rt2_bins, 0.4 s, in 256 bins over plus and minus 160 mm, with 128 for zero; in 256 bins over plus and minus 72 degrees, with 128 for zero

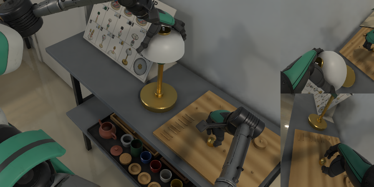R 554 -372 38, 0 -1 -100, 70 71 -1, 31, tips 15 24 124, 23 70 125, 6 70 125, -10 40 66, -21 39 60. L 604 -118 238, 0 -1 -100, -93 37 0, 96, tips 15 35 108, 21 -123 113, 3 -123 114, -13 -119 114, -28 -115 94. Base. Camera -13 -540 770, 55 45 -71, 64 -77 1

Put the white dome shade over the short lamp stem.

0 128 129 115 128 128 128 204 128 132 128 128 122 128 128 122 128 128 128 128 128 128 128 128 138 144 129 127 124 0 128 129 127 128 122 123 128 122 123 128 122 124 127 123 123 128 128 128
